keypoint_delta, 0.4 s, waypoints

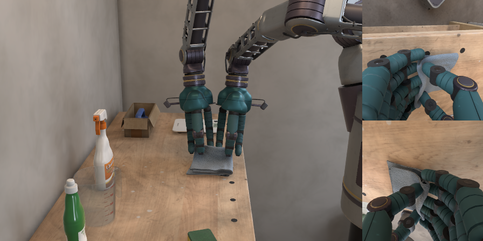R 72 634 1510, 10 97 -24, 9 23 97, 6, tips 0 -13 230, 37 9 231, 0 21 235, -37 11 232. L 177 634 1492, -11 97 -22, -7 -23 -97, 5, tips 0 13 231, 37 -7 232, 0 -21 236, -37 -12 233. Camera 699, 0 33 94, 100 0 0

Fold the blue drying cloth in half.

R504518546496496489496496478t500510495i500500500m500489496r500498499 L507520546496494491495494479t500488494i500499500m500514496r500505499
